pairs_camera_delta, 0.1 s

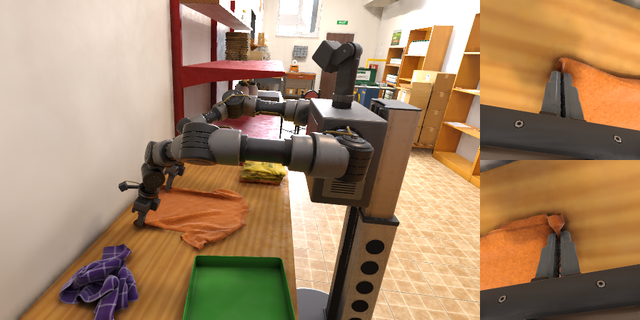R -324 120 1292, -36 88 30, 11 -28 95, 4. L -357 220 1034, -34 83 44, 14 -42 90, 2. Base. Camera 1414, 4 -93 -36

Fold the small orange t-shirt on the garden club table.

R: position x=-2 y=+4 z=+4 rotation rx=+0.4 ry=-0.2 rz=+0.6 grip=+2 | L: position x=-3 y=+4 z=+1 rotation rx=+0.0 ry=-0.3 rz=+0.7 grip=-2 | base forward=+0 left=+0 turn_left=+0.0
